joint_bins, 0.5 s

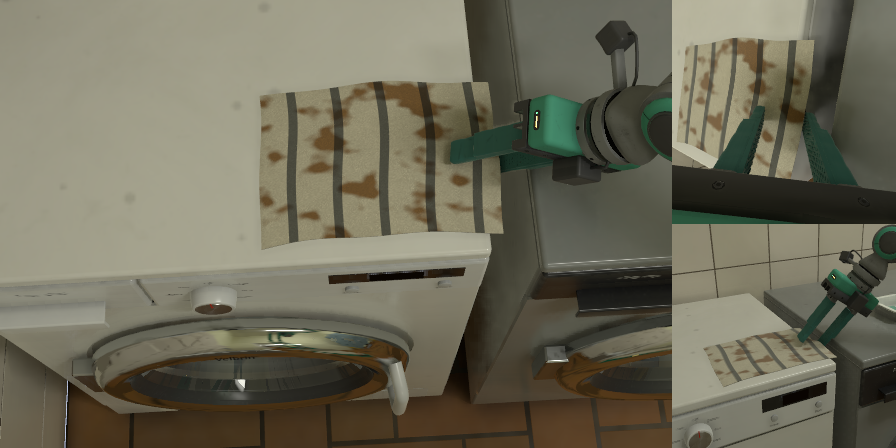R joints 42 75 -95 87 91 -50 44, 755 152 8, 24 56 -79, 0 -82 -57, 47. Camera 324 294 991, 35 2 -94, -5 -100 -4

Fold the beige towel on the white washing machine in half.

129 133 129 131 131 127 130 40
